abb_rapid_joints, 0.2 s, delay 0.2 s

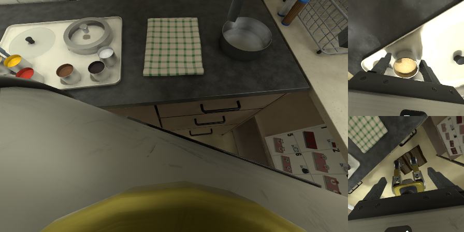R joints 120 25 -76 114 126 -101 96, 275 -50 1180, 0 0 -100, 0 -100 0, 110. L joints 36 92 -66 41 115 -72 21, 204 758 892, 0 0 -100, 97 -25 0, 76. Torso joints 426. Base. Head 20 69. Camera 93 19 1273, 34 12 -93, 34 -94 0
T_ROB_R: MoveAbsJ [119.7,24.9,-76.1,114.0,126.1,-101.1,96.1], vmax, fine, tool0;
T_ROB_R: g_MoveTo 110.0;
T_ROB_L: MoveAbsJ [36.0,92.4,-66.1,41.1,114.6,-72.2,20.5], vmax, fine, tool0;
T_ROB_L: g_MoveTo 76.1;
Set_torso [426.1];
Set_base [0.0,0.0,0.0];
Set_head [20.1,68.7];

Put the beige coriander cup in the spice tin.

T_ROB_L: MoveAbsJ [35.8,93.8,-66.5,43.3,115.3,-71.9,21.1], vmax, fine, tool0;
T_ROB_L: g_MoveTo 73.1;
